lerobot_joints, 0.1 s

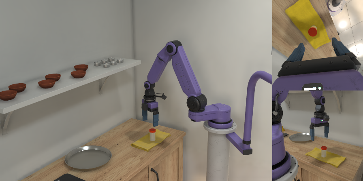R joints -7 57 23 127 0 30 -73, 324 -211 142, 0 0 -100, -40 92 0, 94. Camera 663 1489 896, -15 -94 -31, -99 16 -3
{"j1.pos": -6.7, "j2.pos": 56.5, "j3.pos": 23.0, "j4.pos": 127.0, "j5.pos": -0.2, "j6.pos": 29.8, "j7.pos": -73.0, "grip.pos": 100}

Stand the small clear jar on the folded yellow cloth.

{"j1.pos": -8.5, "j2.pos": 55.5, "j3.pos": 19.8, "j4.pos": 127.1, "j5.pos": -0.1, "j6.pos": 33.0, "j7.pos": -70.2, "grip.pos": 100}
